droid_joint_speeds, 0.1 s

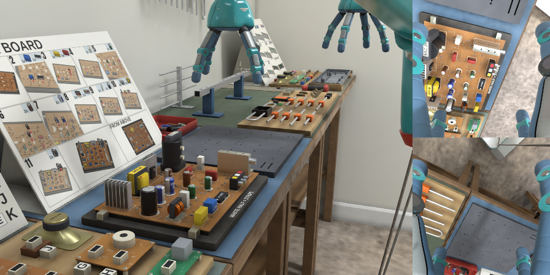R joints 107 17 -54 102 105 -105 21, 286 49 210, 0 0 -100, 0 100 0, 126, tips 0 -73 123, 72 0 123, 0 72 123, -72 0 123. L joints 75 109 -56 117 -68 95 -73, 346 453 184, 0 0 -100, -23 -97 0, 126, tips 0 73 123, 72 0 123, 0 -73 123, -72 0 123. Torso joints 335. Base. Camera -154 1114 296, 62 -74 -27, -77 -64 0

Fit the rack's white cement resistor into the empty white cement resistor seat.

[0.00, 0.00, 0.00, -0.01, 0.00, 0.00, 0.00, 0.00, 0.000, 0.000, 0.000, 0.000, 0.000, 0.000, 0.000, 0.000, 0.000, 0.000, 0.000, 0.000, -0.04, 0.08, -0.01, 0.18, -0.02, -0.11, 0.03, 0.00, 0.000, 0.000, 0.000, 0.000, 0.000, 0.000, 0.000, 0.000, 0.000, 0.000, 0.000, 0.000, 0.000, 0.000, 0.000, 0.00]
